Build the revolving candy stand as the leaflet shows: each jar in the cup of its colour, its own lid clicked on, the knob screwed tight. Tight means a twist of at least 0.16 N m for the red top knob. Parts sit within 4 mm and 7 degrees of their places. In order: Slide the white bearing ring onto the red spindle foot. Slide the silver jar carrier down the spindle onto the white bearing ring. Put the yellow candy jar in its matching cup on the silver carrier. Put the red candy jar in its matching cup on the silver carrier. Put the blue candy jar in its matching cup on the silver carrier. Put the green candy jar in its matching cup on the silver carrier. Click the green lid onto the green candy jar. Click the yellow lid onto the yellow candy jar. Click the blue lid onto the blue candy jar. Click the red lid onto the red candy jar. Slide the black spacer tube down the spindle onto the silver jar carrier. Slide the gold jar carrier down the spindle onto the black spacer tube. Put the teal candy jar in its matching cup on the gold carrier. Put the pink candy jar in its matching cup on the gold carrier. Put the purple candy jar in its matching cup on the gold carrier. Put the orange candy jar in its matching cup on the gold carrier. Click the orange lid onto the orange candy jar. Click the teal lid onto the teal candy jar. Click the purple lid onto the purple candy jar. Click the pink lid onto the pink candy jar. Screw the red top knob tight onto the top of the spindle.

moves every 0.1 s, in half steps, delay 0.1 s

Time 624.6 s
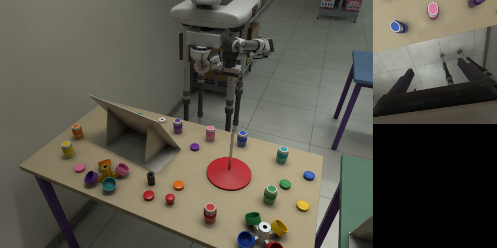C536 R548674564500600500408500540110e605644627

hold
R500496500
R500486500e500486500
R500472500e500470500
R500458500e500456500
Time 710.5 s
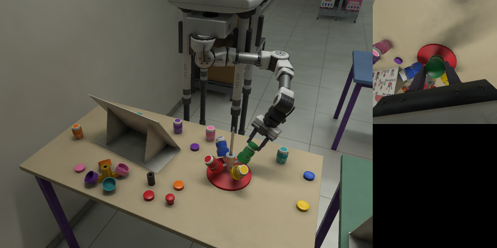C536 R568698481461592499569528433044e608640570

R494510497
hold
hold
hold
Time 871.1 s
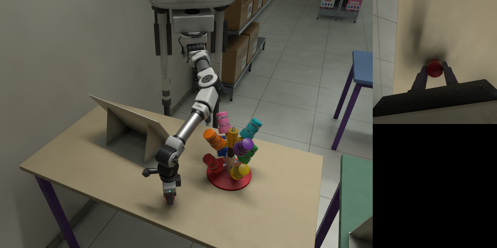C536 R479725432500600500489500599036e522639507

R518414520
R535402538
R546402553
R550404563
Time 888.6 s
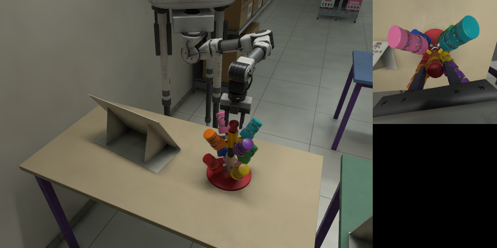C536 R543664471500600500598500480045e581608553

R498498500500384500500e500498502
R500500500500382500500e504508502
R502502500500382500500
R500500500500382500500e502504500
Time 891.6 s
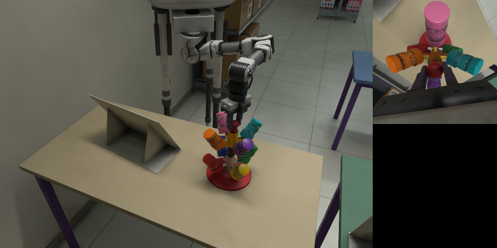C536 R543664471500600499591501541036e582615553

R498500500502616500500
R498500500502616500500
R498500500500618500500
R498500500500618500500
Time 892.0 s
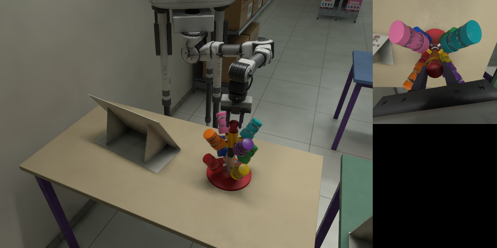C536 R543664471500600500592500461036e583619551

R498502500500618500500
R498502500500618500500
R498502500500618500500e498490500
R498502500500618500500
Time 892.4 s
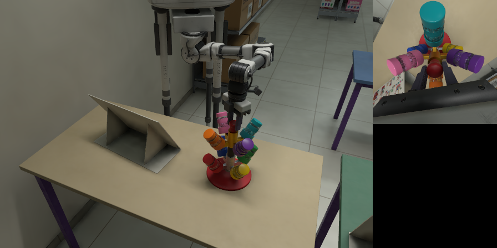C536 R543664471500600501534500406036e583620551

R498502502500618500500
R498500502500618500500
R498500502500618500500
R498500502500618500500e498484502
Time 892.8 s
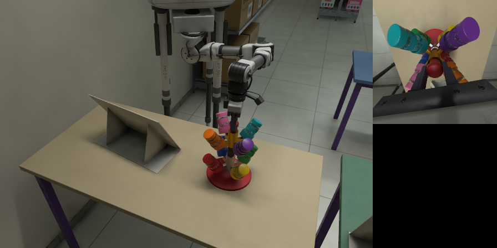C536 R543664471500600500454500411036e583622551

R498500500502618500500
R498500500502618500500
R498500500500618500500
R498500500500600500500
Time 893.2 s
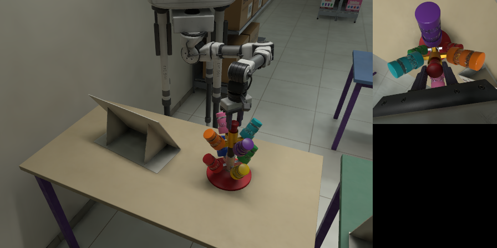C536 R543664471501600500407501464036e583620551

R498500500500558500500
hold
hold
R498500500500500500514
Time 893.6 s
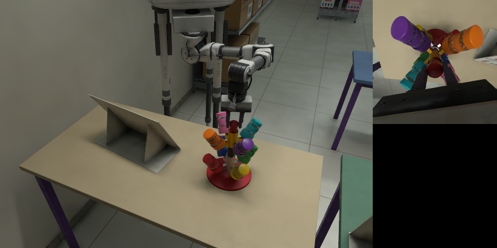C536 R543664471501600500400501510036e583622551

R498500500500500500509
hold
hold
hold
hold
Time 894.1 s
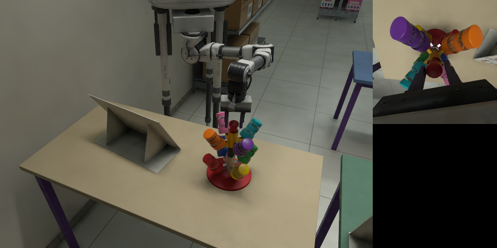C536 R542664471501600500400501510045e583622551

R500500500500496500500
R502500500500462500500
R502500502500418500500
R502500502500390500500
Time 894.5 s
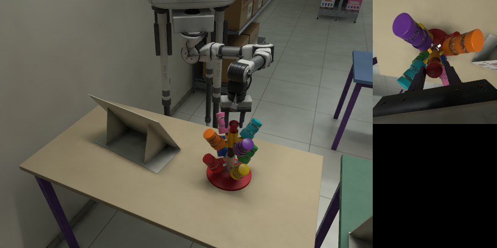C536 R543664471501600500401501483045e583621551

R500500500500384500500
R500500500500384500500
R500500500500382500500
R500498500500382500500
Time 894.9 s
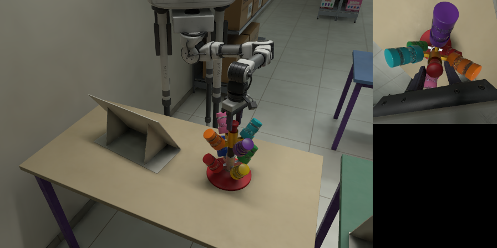C536 R543664471501600500436501423045e582618551

R500498500500382502500
R500498500500384500500
R500500500500384500500
R500500500500382500500
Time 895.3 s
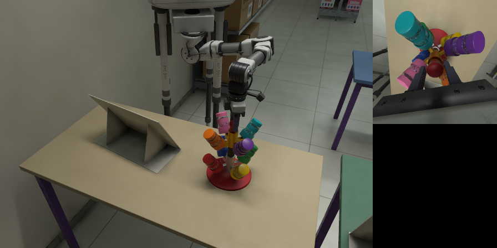C536 R543664471500600501513501401045e582614552

R502500500498382500500
R500500500500382500500
R500500500500384500500
R498500500500384500500
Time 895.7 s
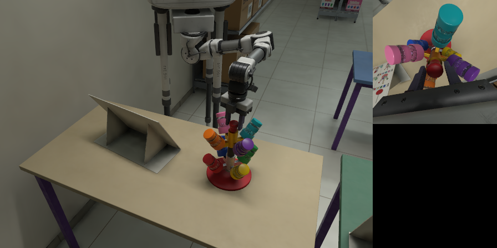C536 R543664471500600500582501443045e581610553

R500500500500382500500
R500500500500382500500e500496502
R500500500500382500500
R498502500500384500500e498494502
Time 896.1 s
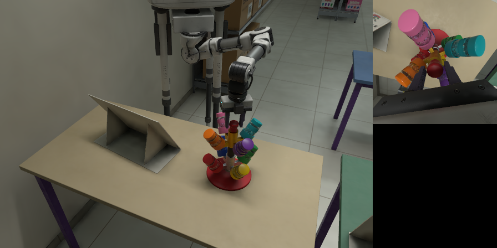C536 R543664471499600500595501531045e580606554

R500500500500384500500e500502500
R500500500500382500500e502504500
R502500500500382500500e502502500
R500500500500382498500e502504500
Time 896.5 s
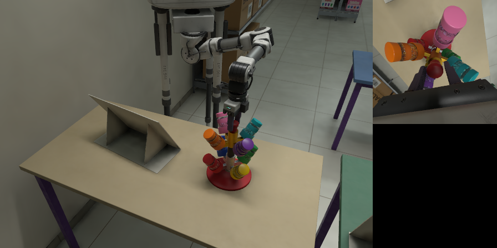C536 R543664471500600500541501591045e580605554

R500500500500384500500
R500500500500382500500
R502498500500386500500
R500498500500420500500
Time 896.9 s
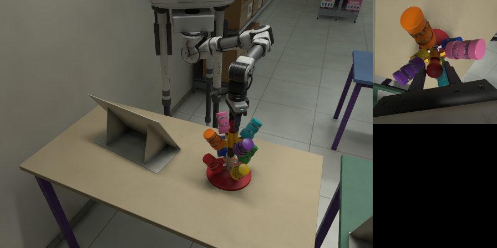C536 R543664471500600499471501596045e580604554

R500500500500464500500
hold
R500500500500500500500
R500500500500500500481
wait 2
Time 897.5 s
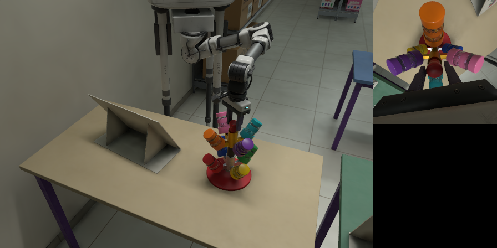C536 R543664471500600499447501585045e579601555

hold
hold
hold
R500500500500504500500
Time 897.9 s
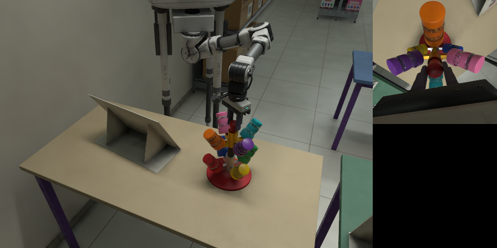C536 R543664471501600499448501585036e579601555

R500500500500538500500
R498500500500580500500
R498500500500608500500e512534497
R498500500500616500500
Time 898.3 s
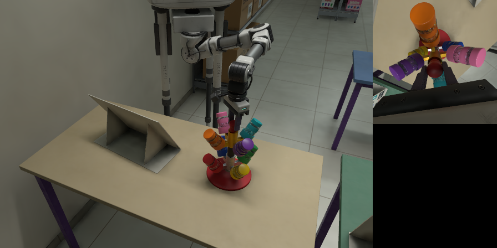C536 R543664471500600499471501596036e579603554

R498500500500618500500
R498500500500618500500
R498500500500618500500
R498500500500618500500
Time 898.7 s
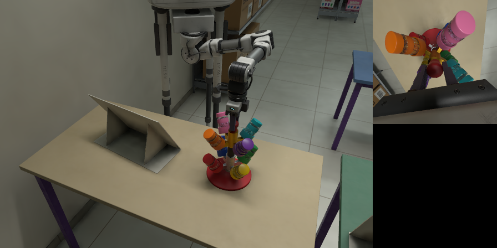C536 R543664471500600499550501586036e581609553

R498500500500616500500
R498500500500616500500
R498500500500618500500
R498500500500618500500
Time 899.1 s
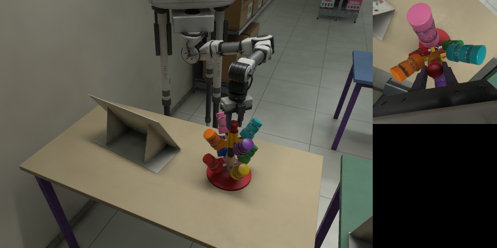C536 R543664471499600499599501512036e582615552

R498500500500618500500
R498500500500618500500
R498500500500618500500
R498502502500616500500
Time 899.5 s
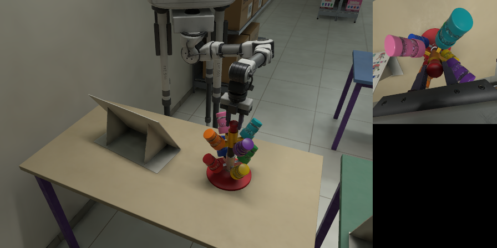C536 R543664471499600500582501443036e583618552

R498502502500616500500e501522494
R498500502500618500500
R498500502500618500500e498492498
R498500500500618500500
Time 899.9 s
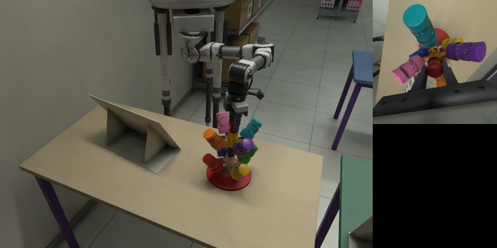C536 R543664471500600501504501400036e583621551

R500500500500618500500
R500500500500618500500
R500500500500618500500
R498500500500616500500e498488500
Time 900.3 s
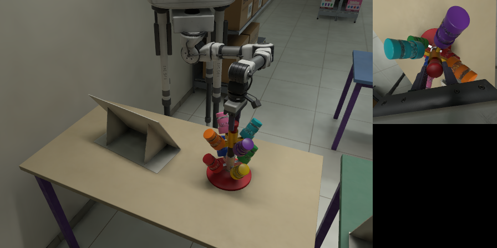C536 R543664471500600501430501429036e583622550

R498500500500616500500e498480504
R498500500500614500500
R500500500500582500500
R498500500500538500500
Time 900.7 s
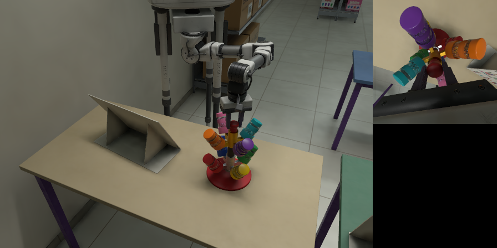C536 R543664471501600500400501492036e583620551

hold
hold
R498500500500500500514
R498500500500500500509
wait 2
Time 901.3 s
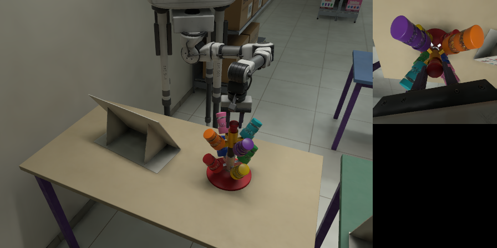C536 R543664471501600500400501509036e583621551

hold
hold
R502500500500496500500
R502500500500462500500
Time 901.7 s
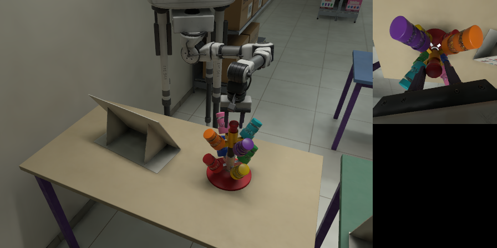C536 R542664471501600500400501509045e583621551

R502500500500418500500
R500500500500390500500
R500500502500384500500
R500500500500384500500
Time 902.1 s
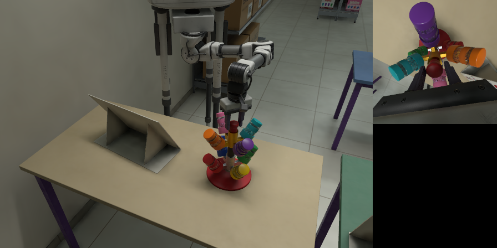C536 R543664471501600501411501453045e582619551

R500500500500382500500
R500500500500382500500
R500502500500382500500
R500502502500384500500
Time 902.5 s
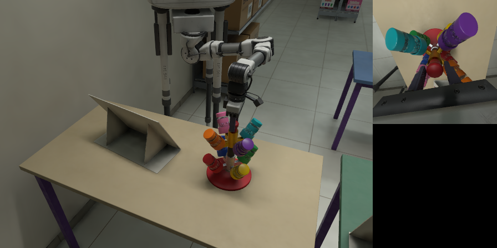C536 R543664471500600501474501403045e582615552

R500500500498384500500
R500498500498384500500
R500498500500382500500
R500500500500382500500
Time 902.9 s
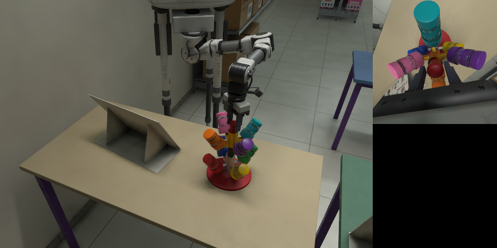C536 R543664471500600500561500421045e581609553

R500500500500382500500
R500500500500384500500e496488502
R500500500500384500500e500498502
R500500498500382500500
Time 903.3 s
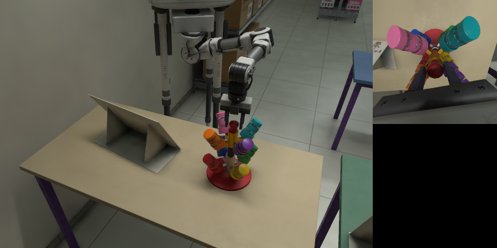C536 R543664472500600500598501481045e580606554

R500500498500382500500e500498502
R500498500500382500500e502504502
R500500502500384500500
R500498500500384500500e502504502
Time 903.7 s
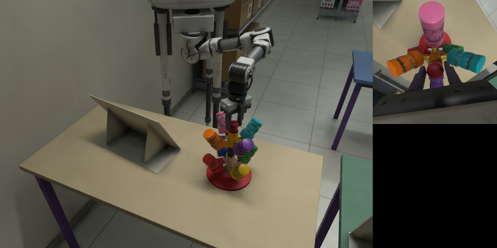C536 R543664471499600500580501559045e580606554

R500500500500384500500
R500502500500382500500e498496500
R500500500500382498500e500502498
R500500500500382500500
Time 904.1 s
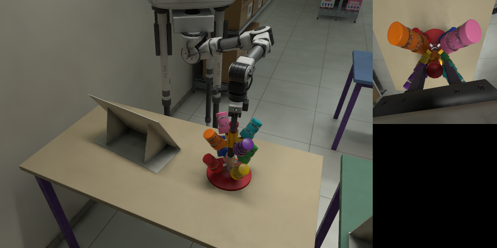C536 R543664471500600499511501599045e580605554

R500500500500386500500
R500498500500420500500e494484501
R498498500500464500500
R500500500
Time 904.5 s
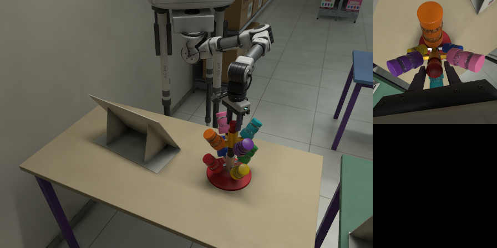C536 R543664471501600499447501585045e579604554

hold
R500500500500500500481
R500500500
hold
hold
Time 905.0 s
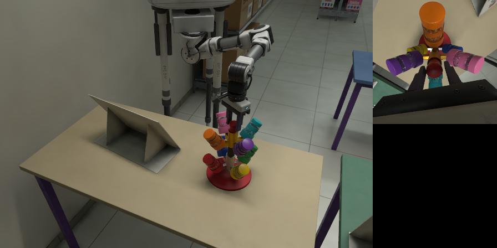C536 R543664471500600499447501585039e579604554

hold
hold
R500500502500504500500
R500500502500536500500
R498500502500576500500
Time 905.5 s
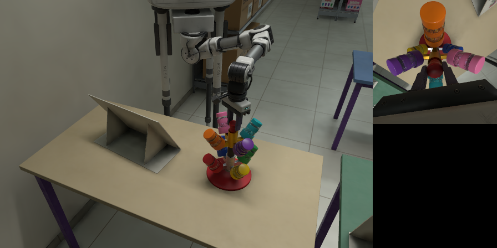C536 R543664471500600499448501585036e579604554

R500500502500602500500
R500500502500608500500
R500500502500610500500
R500502502500610500500
